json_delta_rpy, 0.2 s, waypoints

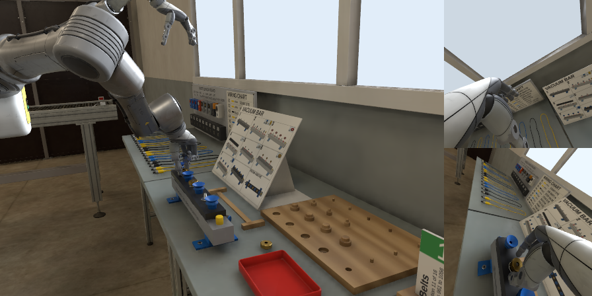R 521 -308 95, 1 -1 -100, 78 62 0, 21, tips 14 25 134, 17 77 135, 7 47 80, -11 44 71. L 674 -30 506, 0 0 -100, -100 0 0, 104, tips 9 10 133, 25 -112 135, 6 -113 135, -11 -113 131. Camera 85 -1242 415, 51 82 -24, 84 -54 -5

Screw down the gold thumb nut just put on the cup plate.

{"right": {"position": {"x": 0.1, "y": 0.1, "z": 0.1}, "rotation": {"roll": 0.1, "pitch": 0.2, "yaw": -0.2}, "grip": 0.19, "thumb": {"thumb_x": 0.6, "thumb_y": 1.0, "thumb_z": 0.0}, "index": {"index_x": 0.0, "index_y": -1.7, "index_z": 0.0}, "middle": {"middle_x": 0.0, "middle_y": 0.1, "middle_z": 0.0}, "ring": {"ring_x": 0.0, "ring_y": 0.0, "ring_z": 0.1}}, "left": {"position": {"x": -0.2, "y": 0.0, "z": 0.1}}}
